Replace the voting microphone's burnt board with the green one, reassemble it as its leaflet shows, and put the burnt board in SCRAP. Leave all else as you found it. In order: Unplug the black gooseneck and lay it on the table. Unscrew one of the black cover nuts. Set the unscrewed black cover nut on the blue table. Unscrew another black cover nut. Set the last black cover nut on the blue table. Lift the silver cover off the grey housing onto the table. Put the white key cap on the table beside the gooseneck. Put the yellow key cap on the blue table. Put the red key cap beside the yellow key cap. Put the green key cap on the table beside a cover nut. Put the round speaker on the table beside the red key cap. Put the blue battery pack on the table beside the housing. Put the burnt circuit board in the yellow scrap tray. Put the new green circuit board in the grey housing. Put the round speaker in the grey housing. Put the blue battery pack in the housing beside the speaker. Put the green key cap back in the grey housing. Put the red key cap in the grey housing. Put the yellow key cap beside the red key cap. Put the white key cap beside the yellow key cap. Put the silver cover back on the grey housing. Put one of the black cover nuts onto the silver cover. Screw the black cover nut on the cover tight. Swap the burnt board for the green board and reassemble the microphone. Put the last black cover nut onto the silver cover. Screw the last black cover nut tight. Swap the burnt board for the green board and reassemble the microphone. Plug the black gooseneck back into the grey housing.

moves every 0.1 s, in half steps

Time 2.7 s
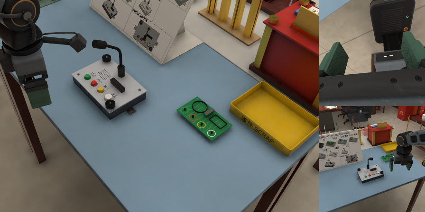C549 R443637380500600500540500408094e392553323

hold
B505500504
B517500514
B532501526
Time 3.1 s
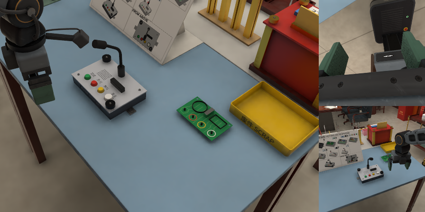C549 R445637384500600500542500409094e394553325

R503502503 B544501537
B551502542
B553502543
B547502538
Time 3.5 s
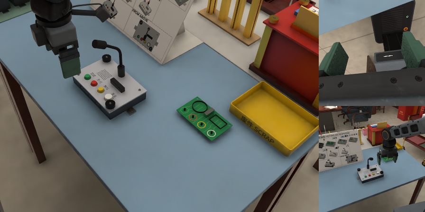C549 R454637404500600500553500415094e410553338

B537501529
B523501517
R499498497 B511500506
B513500504
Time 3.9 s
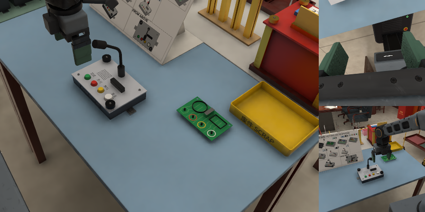C549 R457637412500600499557500418094e418553346

B527500510
B541501517
B550501521
B552501522
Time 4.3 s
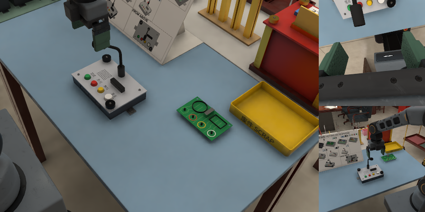C549 R467637426500600500561500421094e430553356

B549501520
B540501517
B526501510
hold
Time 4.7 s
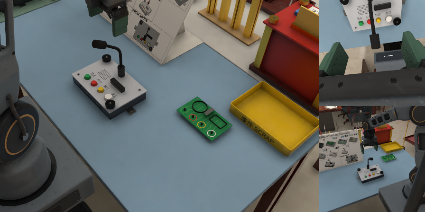C549 R475637439500600499565500424094e442553368

hold
hold
hold
R502502501
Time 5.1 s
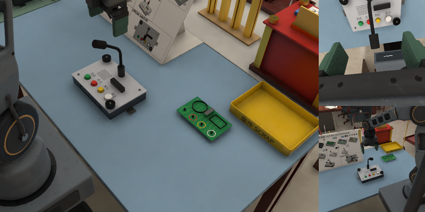C549 R475637438500600500565500424094e442553368

hold
hold
R501500498500500500476 B500500500
R504500491500504506500
R509500482501510513500
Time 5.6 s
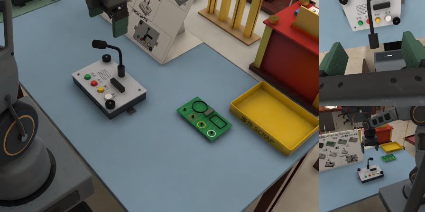C549 R475637437498600500564501423094e442553368

R518502468502516522500
R523502457503522531500
R525500452504524536500
R526500450503526537500
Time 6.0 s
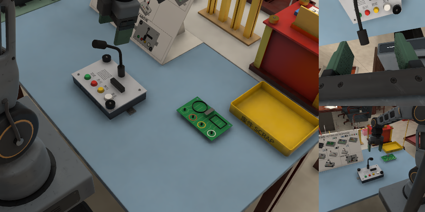C549 R480637429477597504549515414070e445553366

R526502450503526537500
R527502452503526537500
R526504454503526537500
R525506458503526537500
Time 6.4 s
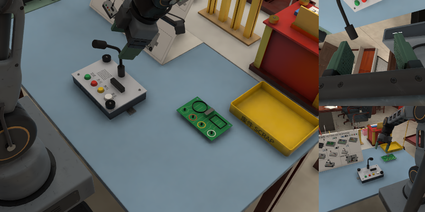C549 R484638419454588513528528408070e452554365

R524508466503526537500
R521512472503526537500
R519516477503526537500
R518518481505526538500
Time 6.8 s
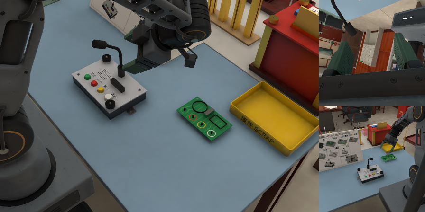C549 R490640412433569528496534406070e462557365

R518522487505526538500
R515526495503526537500
R512530502503526537500
R512536509503528537500
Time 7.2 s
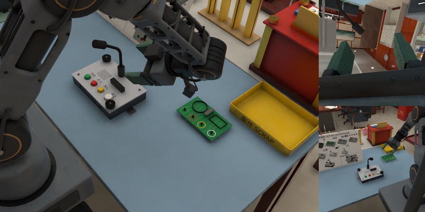C549 R493646410423546545467532411070e475564366

R508540518503526537500
R505544526505526538500
R504550534505528538500
R504556540503528537500
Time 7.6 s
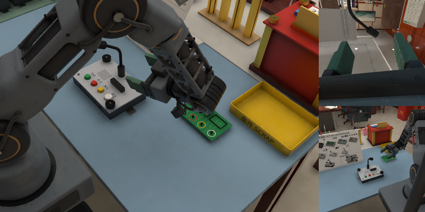C549 R495655416424522562442521421070e488575369

R500556545504524536500
R497554546503522531500
R499542536502518524500
R500528523502514518500
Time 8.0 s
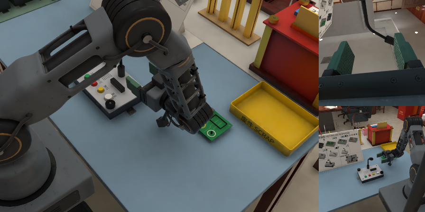C549 R495666424432504573427507432070e496589375

R499514513
hold
hold
hold
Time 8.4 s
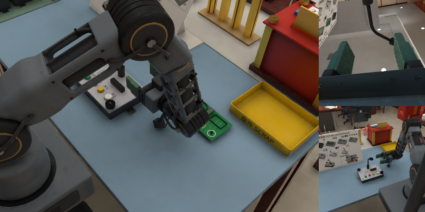C549 R495668427435500576424504435070e497591376

R489502511500500500464
R480504524
R471506538
R463508546
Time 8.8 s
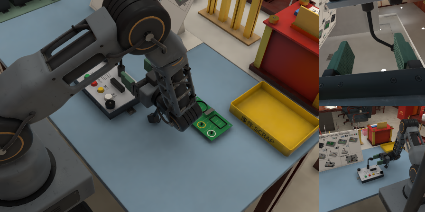C549 R490669433435500576424504435065e495591380

R461508545
R466506538498500499500
R473504532
R475502531
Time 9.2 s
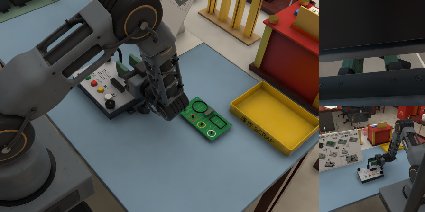C549 R483671440435501576424503435034e492591387

R477504528
R481504521
R489502511
R497500503
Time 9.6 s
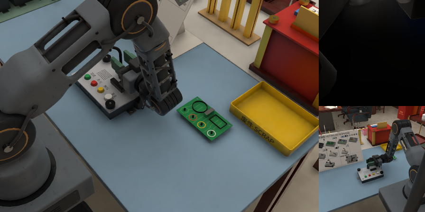C549 R479671445435501576424503435034e489591391

hold
R500500500500500500466
hold
hold
hold
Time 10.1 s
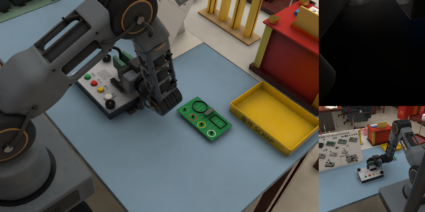C549 R479671445435501576424503435015e489591391

hold
hold
hold
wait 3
R500492500
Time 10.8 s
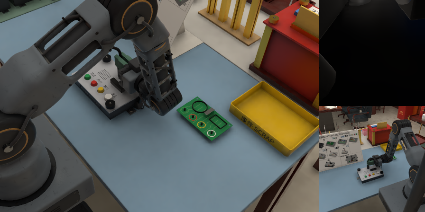C549 R479671445435501576424503435007e489591391

R500484500
R500476500
R500470500
R500470500
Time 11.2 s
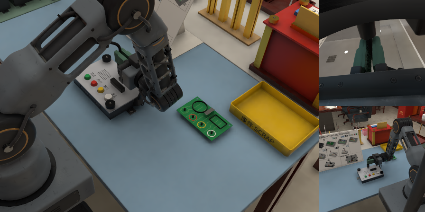C549 R479667445435501576424503435007e487587389

R500472500
R500484500
hold
hold
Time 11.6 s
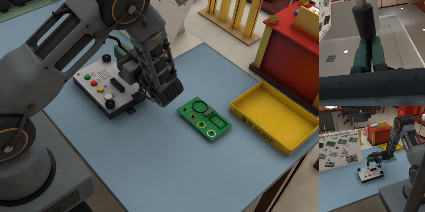C549 R479663445435501576424503435007e486585388

R508490490495500496500
R517482479489500489500
R527484463477502481500
R536492450469502473500
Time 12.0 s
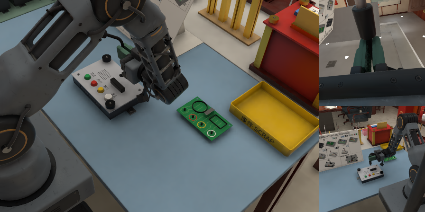C549 R483660441436513576424503435007e484578383

R544498440465500469500
R546502434461500468500
R548504435459500467500
R548506435459500467500
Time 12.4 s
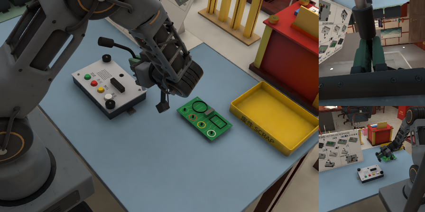C549 R493661426444548567424503435007e478567372

R549508433461502468500
R550510431461502468500
R550510431459500467500
R552508432459500467500
